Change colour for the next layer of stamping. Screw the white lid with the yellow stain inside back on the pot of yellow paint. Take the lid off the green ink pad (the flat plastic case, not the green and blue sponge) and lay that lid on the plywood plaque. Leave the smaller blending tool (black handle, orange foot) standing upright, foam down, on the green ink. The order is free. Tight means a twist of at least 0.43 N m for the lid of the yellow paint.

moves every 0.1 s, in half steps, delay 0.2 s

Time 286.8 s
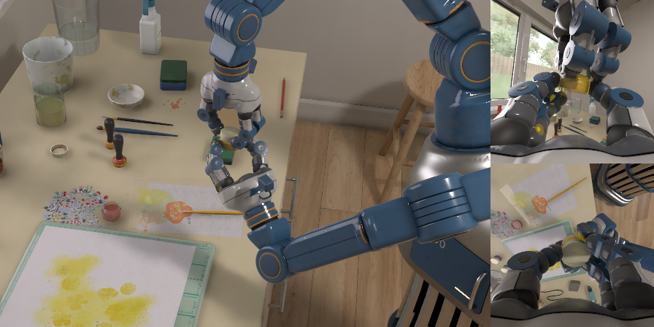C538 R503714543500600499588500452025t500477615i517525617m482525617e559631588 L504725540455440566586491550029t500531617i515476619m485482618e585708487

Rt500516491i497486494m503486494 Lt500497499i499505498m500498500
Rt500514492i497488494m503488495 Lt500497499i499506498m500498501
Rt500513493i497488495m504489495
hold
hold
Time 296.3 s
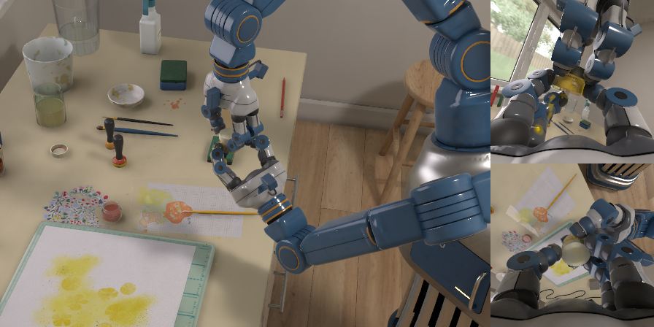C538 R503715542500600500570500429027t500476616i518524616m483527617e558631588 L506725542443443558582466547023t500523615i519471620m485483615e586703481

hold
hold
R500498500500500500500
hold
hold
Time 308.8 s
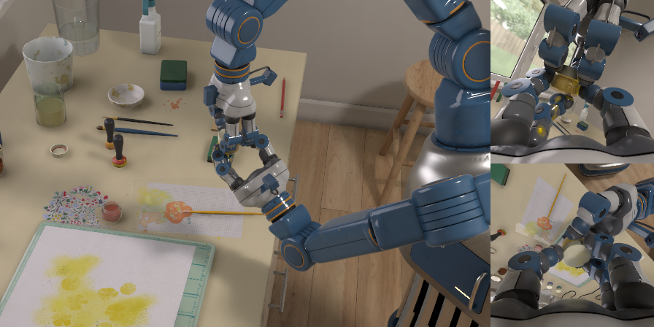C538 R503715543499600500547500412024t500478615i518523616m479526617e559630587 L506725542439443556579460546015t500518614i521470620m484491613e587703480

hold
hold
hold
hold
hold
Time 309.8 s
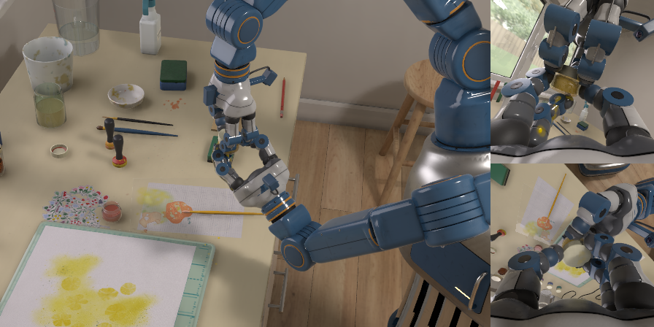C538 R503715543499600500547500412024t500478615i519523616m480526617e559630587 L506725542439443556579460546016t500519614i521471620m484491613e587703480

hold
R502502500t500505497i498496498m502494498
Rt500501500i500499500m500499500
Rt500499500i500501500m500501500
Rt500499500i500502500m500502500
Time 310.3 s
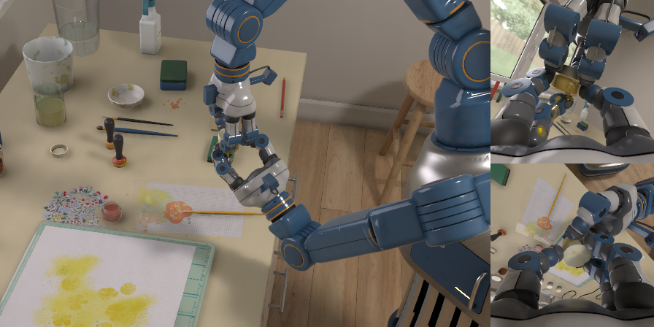C538 R503715543499600500547500412024t500478615i519523616m480526617e559630587 L506725542439443556579460546016t500519614i521471620m484491613e587703480

Rt500498500i499502500m501502500
Rt500498500i499503500m501503500 Li494521492m501499500
R500500500t500498500 Lt500495498i494519493m501497501
Rt500498500m500501500
R500500500500496500500i500501500m500499500 Lt500496498i493517494m501497502
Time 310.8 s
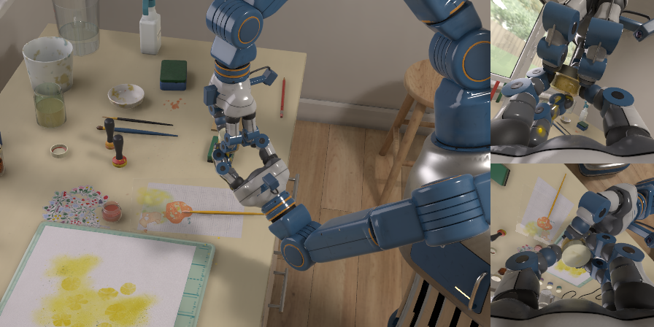C538 R503715543499600500547500412029t500475615i519526617m480529617e559630587 L506725542440443556580460546016t500519614i522471620m484491613e587703480

R502504500500490500500i500499500m500498500 Lt500497498i493515495m500497502
R504506499500488500500i500499500 Lt500496498
R504504499500486500500t500500499
R502502500500488500500 Li496514495
Rt500501499
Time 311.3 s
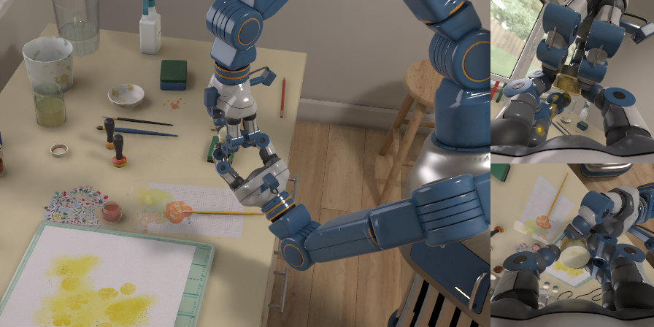C538 R503716543499600500552500414032t500473615i518527617m480528617e559630587 L506725542440443556580460546020t500522615i520472620m485487615e587703480

hold
hold
Rt500501500
hold
Rt500502500
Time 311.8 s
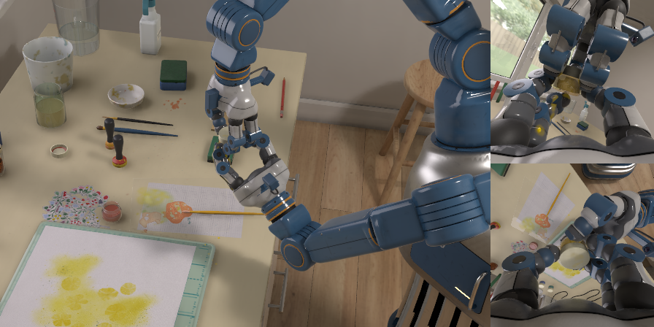C538 R503717543499600500556500417032t500473614i518526617m480528617e559630587 L506725542440443556580460546020t500522615i520472620m484486615e587703480

hold
R502498500504500499500 Lt500494497i497513496
R500496500510500498500
R500496498512500498500
R500498498510500498500t500501501
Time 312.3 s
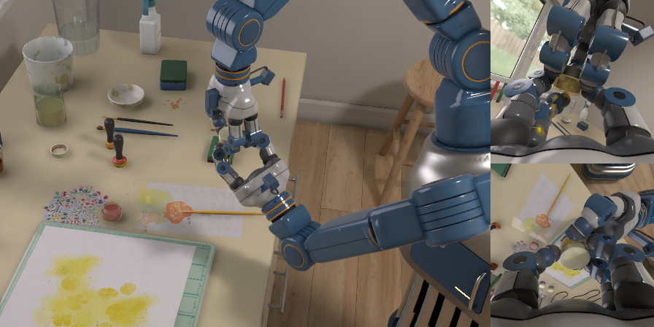C538 R503716543499600501556501417031t500474615i518526617m480528617e559631587 L506725542440443556580460546020t500522615i520472620m484486615e587703480

R500498500506500499500
hold
Rt500502500
hold
Rt500501499
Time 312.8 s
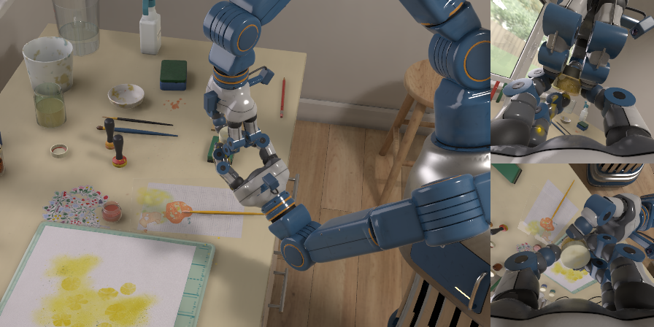C538 R503716543501600508556506417031t500474616i518526617m480528617e557632584 L506725542440443556580460546020t500521615i521472620m484486615e587703480

Rt500501499
hold
Rt500500499i498501500m502500500
Rt500499501i497496501m505495501
Rt500498501m505495500
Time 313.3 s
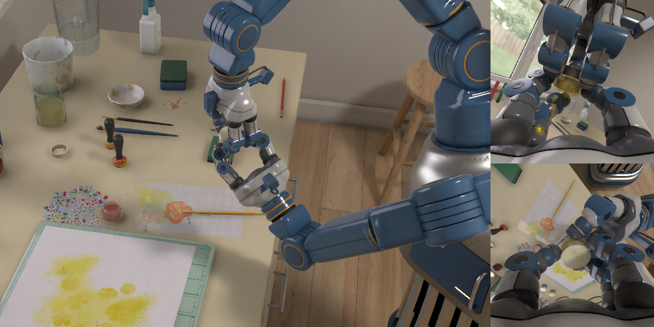C538 R503716543501600508556506417030t500475615i518526617m480528617e557632584 L506725542440443556580460546020t500521615i521472620m484486615e587703480

Rm503495500
Rt500502499i499499499m502498499
Rt500508497i499497498m501496498
Rt500512495i499494497m501493497
Ri499493497m501492497
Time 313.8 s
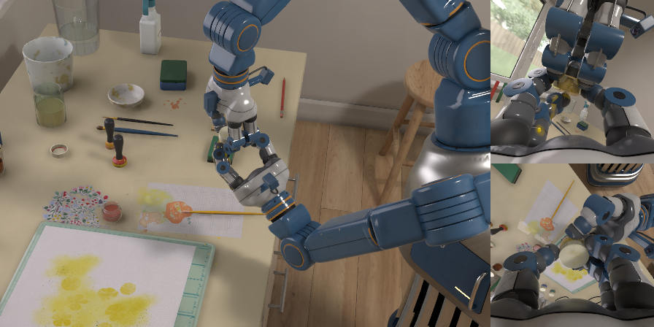C538 R503716543501600508556506417030t500472616i517524618m483525618e557631584 L506725543440443556580460546020t500521615i521472620m484486615e587703480

Rt500511495i499492497m501491496
hold
hold
hold
hold
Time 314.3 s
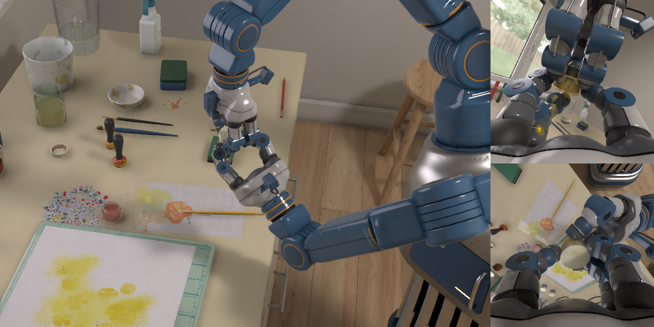C538 R503716543501600508556506417026t500476615i517524617m482525617e557632584 L506725542440443556580460546020t500521615i521472620m484486615e587703480

hold
hold
hold
Rt500514493i499489495m502487494 Lt500497499i498507498
Ri499488494 Lt500501500i500501500
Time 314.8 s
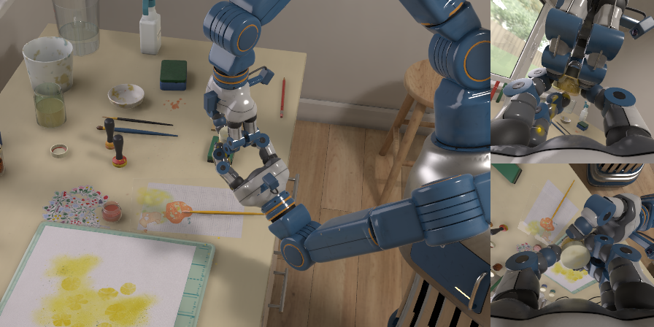C538 R503716543501600508556506417026t500476615i517524617m482525617e557632584 L506725542440443556580460546020t500521615i521472620m484486615e587703480

Rm502486494 Li500499500m500499500
Rt500514493 Lt500502500i499498500m500498500
Lt500502499i499498499m500497500
Lt500503499i499497499m500496500
Lt500509500i497494498m500487501
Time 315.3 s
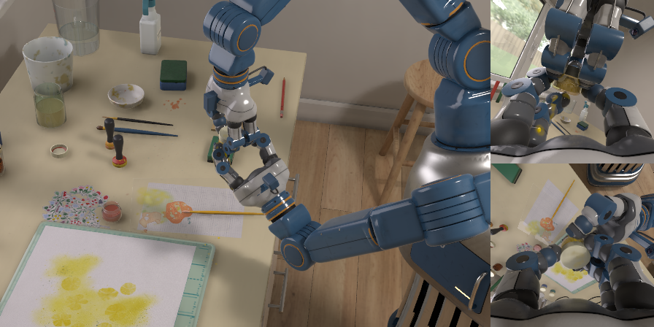C538 R503716543501600508556506417025t500476615i518523616m482525617e557632584 L506725542440443556580460546022t500523615i522471621m484486615e587703480

Lt500509501i495495498m500486502
Ri497489496 Lt500507501i495498498m500487502
Li497501499
Li498502499
Lm500497500
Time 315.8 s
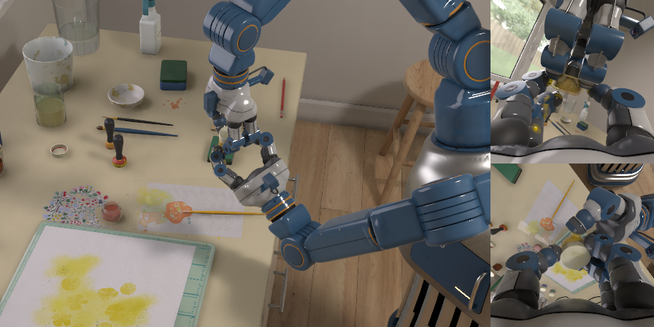C538 R503716543501600508556506417025t500476615i518523616m482525617e557632584 L506725542440443556580460546039t500531615i517466618m484474617e587703480

L500500500i499502499
L500500500498500502500i499502499
R502498500500498500500 L498500498495500507500i499502499
R500498500500496500500 L496500499492500514500
R500500500498492498500 L494502499493500516500i499502500
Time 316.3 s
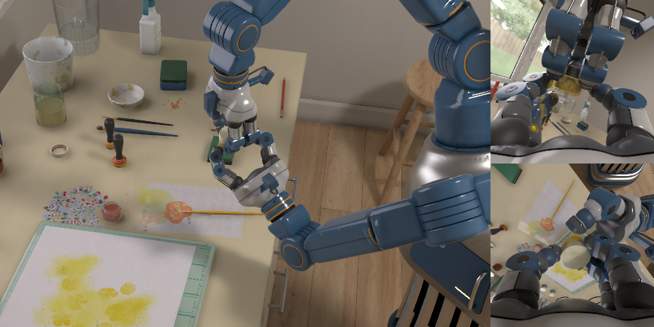C538 R503716543501600508556506418025t500476615i518523617m482525617e557632584 L506725542440443556580461546042t500533616i516467617m484469617e587703481

R500500502495488497500 L492502502492500514500i500501500
R500500502495482497500 L494500501492500512500i500500501
R502500500493476497500 L498500500496500509500
R502500498493474495500 L498500498
R500498500493474495500 L500500500498500502500
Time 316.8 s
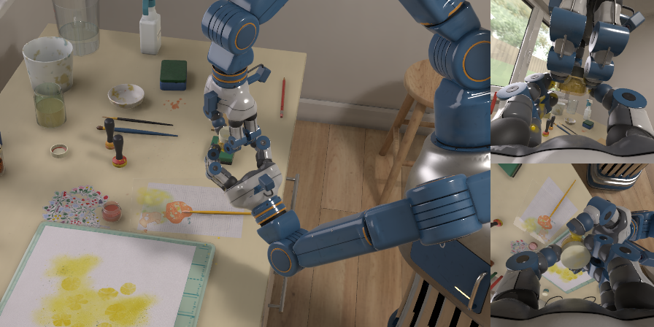C538 R503716543502600506564503423025t500476615i517523617m482525617e557632585 L504725542447440560584475548042t500533616i515469617m484468617e586706484

R500498500493474495500
R500500502493476495500
R500500502495482497500i497488494
R500500502498488498500
R500498502500494498500
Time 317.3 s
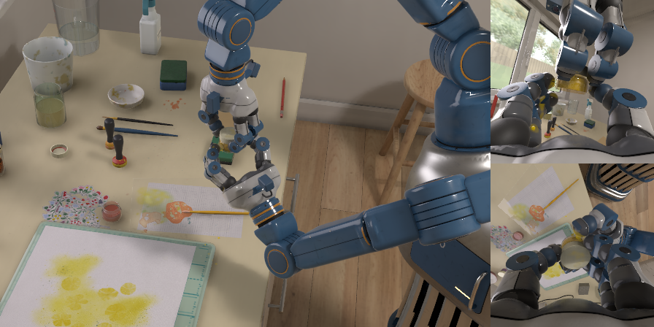C538 R503716543505600500581496441025t500476615i517523617m482525617e556633587 L504725542449440561585477548042t500533616i515468618m484468617e586707485

hold
R500500500
hold
hold
Rm505487494
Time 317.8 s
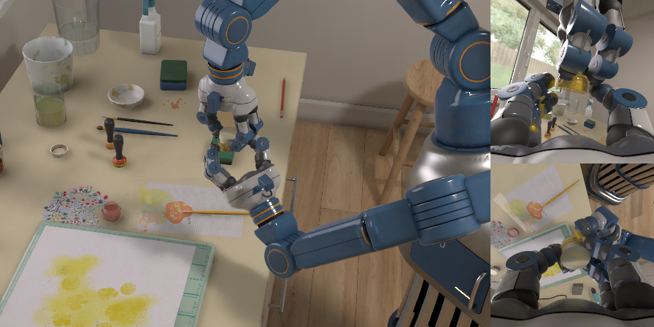C538 R503716543507600499584494446025t500476615i516523617m481524617e555634588 L504725542449440561585477548043t500533616i515468618m484468617e586707485

hold
hold
hold
hold
hold
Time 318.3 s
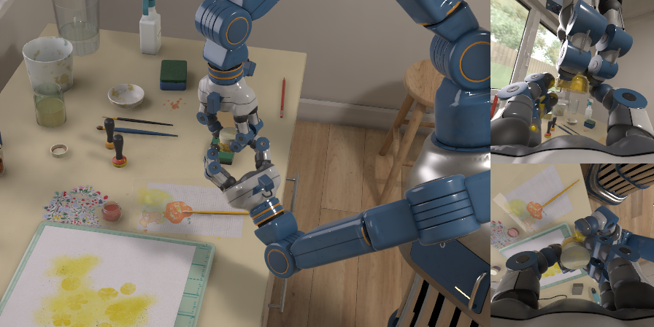C538 R503716543507600499584494446025t500476615i516523617m481524617e555634588 L504725542449440561585477548043t500533616i515468618m484468617e586707485

Rt500516491i499486493m505485493 L504502499t500497500i500503499m500502500
Rt500517490i499485492m505484492 L506504499t500498500m500501500
Rt500518490 Lt500493498i500507498m500505499
Ri498484492 Lt500499500i500501500m501500500
Rt500517490m504483492 Lt500494498i500504499m500504499
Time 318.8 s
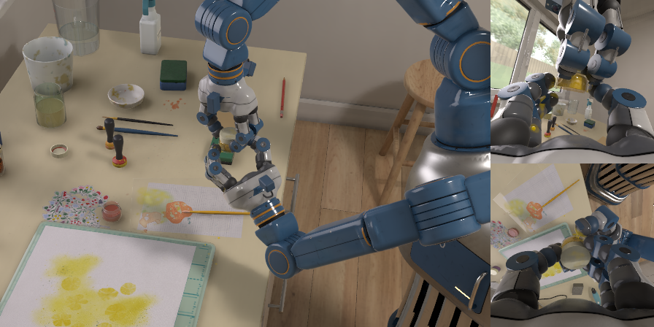C538 R503716543507600499584494446025t500476615i517523617m481524617e555634588 L504726542449440561585477548041t500532616i515470617m484469617e586707485

L502500498t500491497i500507498m500506498
Lt500490496i500508497
Lt500493498i500507498m500504499
Lt500499500i499504499m500499501
Li499503499
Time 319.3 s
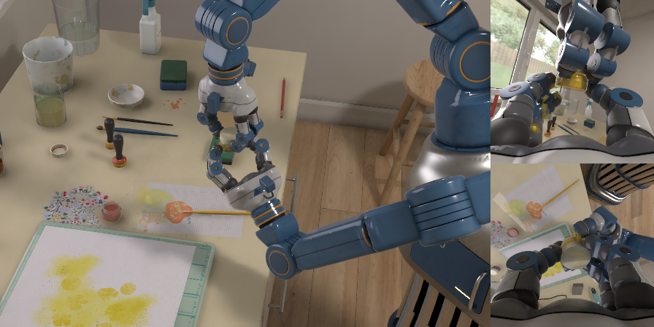C538 R503716542507600499584494446025t500477615i517523617m481525617e555634588 L505726542449440561585477548032t500527615i516472617m485475616e586707485

Lt500501500m500497501
Li499502499m500497501
Li499502500
hold
Lt500499500
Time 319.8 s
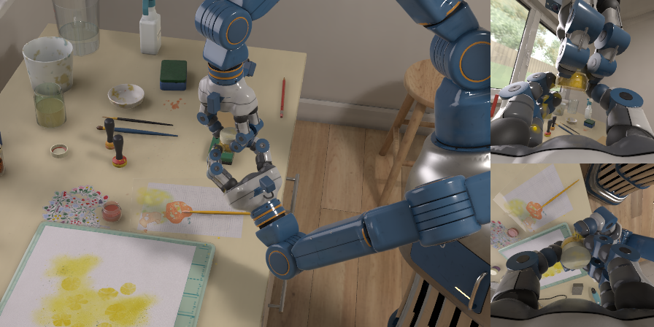C538 R503716543507600499584494446025t500477615i517523617m481525617e555634588 L505726542449440561585477548034t500529615i516471617m485474616e586707485

hold
Rm505483491
hold
R500500502498506500500 Lt500500499i500501500
R500500502500514500500 Lt500501500i500499500
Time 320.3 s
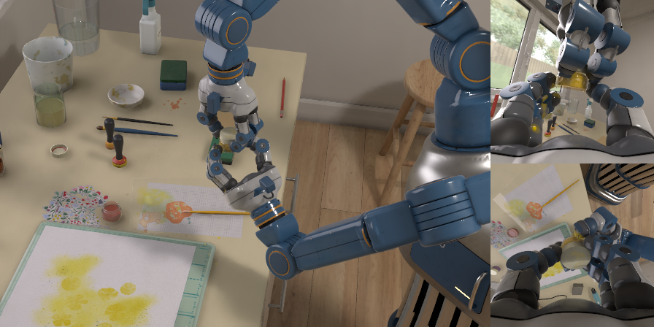C538 R503716543507600499584494446025t500477615i517523617m481525617e555634588 L505726542449440561584477548035t500529616i515471618m485472617e586707485

R500500502500522500500 Lt500502500i500498500m500498500
R502500500500528502500 Lt500502500i500497500m500497500
R502498500500530502500 L500496502t500502500i500498500
R502498500500524500500 L500494502t500502500
R500500502500514500500
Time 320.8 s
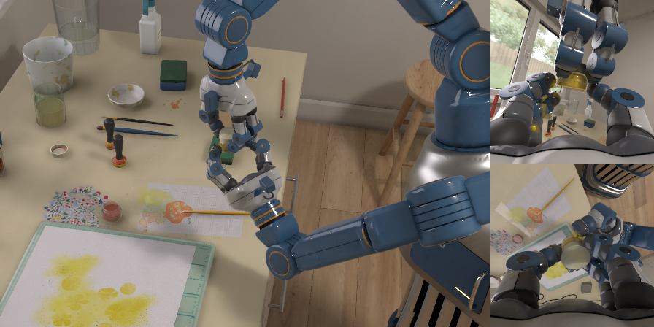C538 R503716543507600498574494433024t500477615i518523617m482525617e556633588 L505726542449440561585477548038t500531615i516470618m485471617e586708485

hold
Ri496485492m505483492 L502500502i500500499m500499500
hold
hold
L500498500
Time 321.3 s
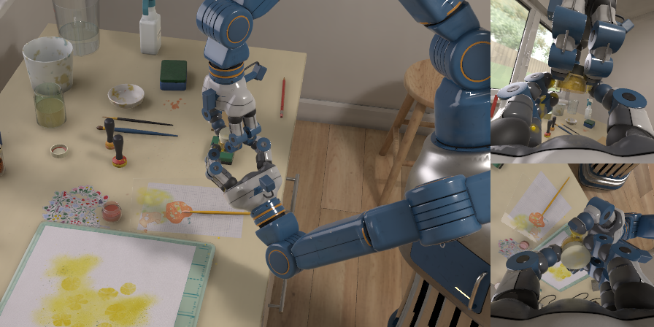C538 R503716543506600498566494425024t500477615i518522617m482525617e557632587 L505725542449440561585477548041t500532615i516469618m485469617e586707485

hold
hold
hold
hold
hold
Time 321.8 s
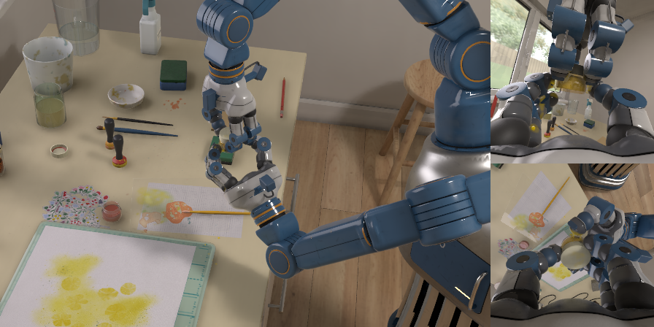C538 R503716543506600497566494425024t500477615i518522617m482525617e557632587 L505725542449440561585477548042t500533615i516469617m485469617e586707485

hold
Ri495485492m505483491
hold
Lt500496500i500505500m500505500
Lt500490500i500511500m500510500
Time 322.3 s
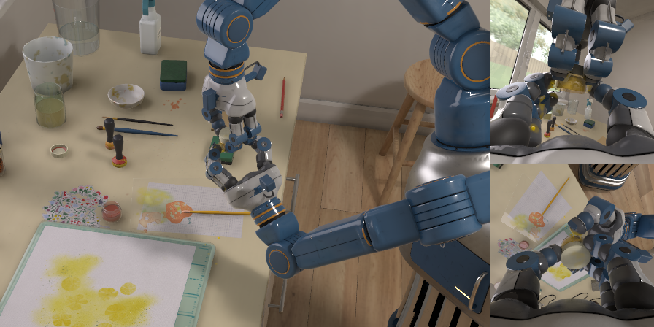C538 R503716543506600497566494425024t500477615i518522617m482525617e557632587 L505725542449440561585477548042t500533615i516469617m485469617e586707485

Lt500489500i500511500m500511500
Lt500489500i500505500m500512500
Lt500499500i499501499m500510500
Lt500497498i499506497m500500499
Lt500495496i499510496m500500498
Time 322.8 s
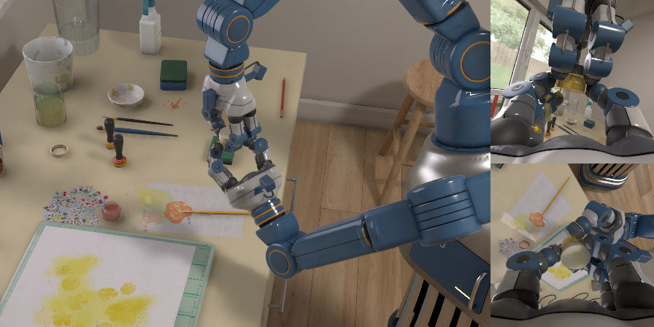C538 R503716543506600498566494425024t500477615i518522617m482525617e557632588 L505725542449440561585477548029t500526617i516472619m485478617e586707485

R502498500 Lt500492496i499511496m500500497
hold
Lt500492497i498512496m500502499
hold
hold
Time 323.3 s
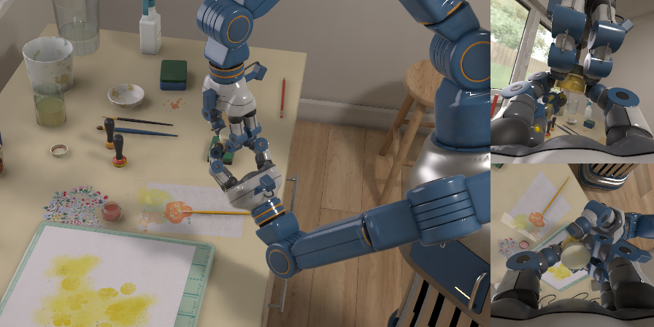C538 R503716543506600497566494425024t500477615i518522617m482525617e557632588 L505725542449440561585477548026t500525615i516472618m485482615e586707485

Ri494485491m506483491
hold
hold
Rt500513493i495489494m504487494
Rt500505498i498496498m502495498
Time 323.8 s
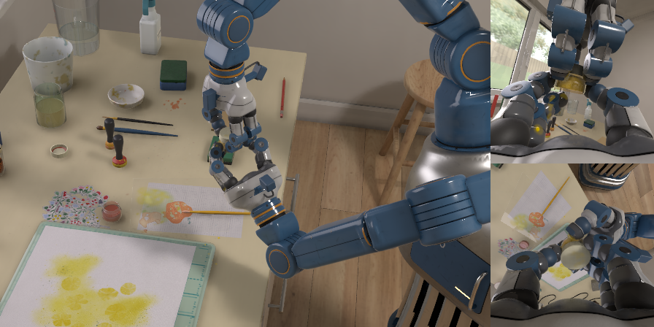C538 R503716543506600497566494425024t500477615i517522617m482525617e557632587 L505725542449440561585477548025t500525616i516472618m485483615e586707485

Rt500499500i500501500m500501500
Rt500499500i500501500m500501500
Rt500499500i500501500m500502500
Rt500498500i500502500m500502500
Rt500497500i499503500m501503500
